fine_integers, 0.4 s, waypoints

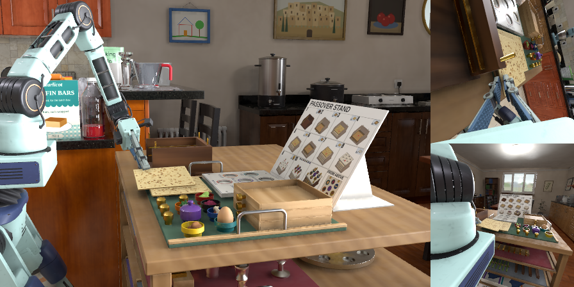R 370 144 53, 28 -75 -60, 3 -61 79, 9. Base. Camera 277 -1269 376, 22 96 -17, 97 -23 1
37040,14431,5324,22181,1887,3069,933,0,0,0

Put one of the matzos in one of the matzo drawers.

37028,13738,9152,21387,1963,2990,0,-14,20,0
